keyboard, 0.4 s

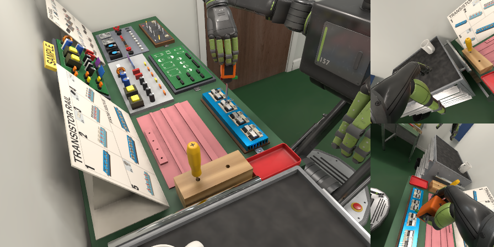R 89 407 716, 6 100 0, 10 -1 -100, 35, tips 18 21 124, 21 72 125, 4 71 125, -13 67 121, -28 68 110. L 246 306 294, 0 100 0, 87 0 49, 96, tips 15 12 123, 21 -106 124, 4 -106 125, -13 -107 122, -28 -104 102. Base. Camera 1431, -7 68 73, 100 10 0

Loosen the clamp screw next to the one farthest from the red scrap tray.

R> r8 x15 L> a1
